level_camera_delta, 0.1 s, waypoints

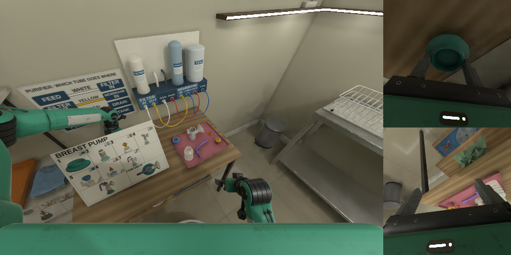R 178 617 225, -12 88 46, -99 -12 -3, 110. L -463 653 476, -10 98 -18, 88 0 -48, 66. Base. Camera 1496, 0 73 68, 100 0 0

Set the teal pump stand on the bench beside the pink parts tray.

R500500500500500500500 L502467500500500500490 B500500500
